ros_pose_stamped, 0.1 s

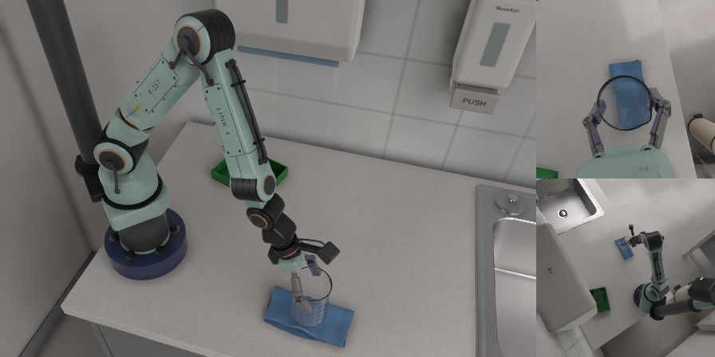R 216 -307 104, 30 -29 -91, -70 -71 0, 68. Camera -79 -688 839, 34 63 -70, 88 -47 1
pose: {position: {x: 0.2159, y: -0.3073, z: 0.1041}, orientation: {x: 0.904, y: -0.370, z: 0.199, w: 0.081}}
gripper: {position: 0.0676}

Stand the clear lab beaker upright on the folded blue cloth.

pose: {position: {x: 0.2159, y: -0.3072, z: 0.0922}, orientation: {x: 0.904, y: -0.370, z: 0.199, w: 0.081}}
gripper: {position: 0.0578}
